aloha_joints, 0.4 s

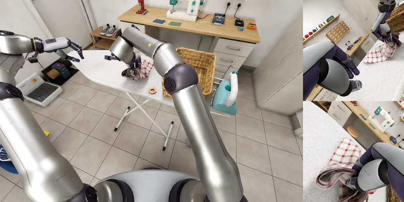R joints -34 60 45 129 -62 -122, 634 99 959, 6 -4 -100, 98 -20 7, 0, tips 19 42 138, 23 60 139, 5 57 139, -12 55 134. L joints 31 44 48 -132 -78 78, 639 388 1045, 30 -34 -89, -47 75 -45, 12, tips 17 -37 137, 24 -66 138, 5 -66 138, -13 -67 134. Camera 44 0 1436, 61 0 -79, -1 -100 0
[0.541, 0.775, 0.831, -2.300, -1.370, 1.357, 0.12, 0.017, -0.037, 0.137, 0.024, -0.066, 0.138, 0.005, -0.066, 0.138, -0.013, -0.067, 0.134, -0.594, 1.053, 0.793, 2.244, -1.087, -2.127, 0.00, 0.019, 0.042, 0.138, 0.023, 0.060, 0.139, 0.005, 0.057, 0.139, -0.012, 0.055, 0.134]

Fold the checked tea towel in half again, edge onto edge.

[0.541, 0.775, 0.832, -2.300, -1.369, 1.356, 0.11, 0.017, -0.037, 0.137, 0.024, -0.066, 0.137, 0.005, -0.066, 0.138, -0.013, -0.067, 0.133, -0.670, 0.972, 1.013, 1.972, -0.997, -1.844, 0.00, 0.022, 0.088, 0.113, 0.021, 0.032, 0.125, 0.005, 0.043, 0.130, -0.012, 0.053, 0.134]
